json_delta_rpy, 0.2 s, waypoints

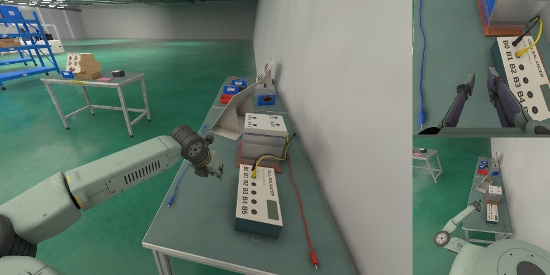R 700 172 124, 53 -16 -83, -3 -98 18, 26. Base. Head 21 32. Camera 240 32 570, 79 31 -52, 36 -93 0

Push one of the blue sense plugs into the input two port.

{"arm": {"position": {"x": -17.4, "y": 32.9, "z": -2.1}, "rotation": {"roll": 0.3, "pitch": 9.7, "yaw": 1.8}}, "base": {"forward": 0.1, "left": 0.1, "turn_left": 0.0}}
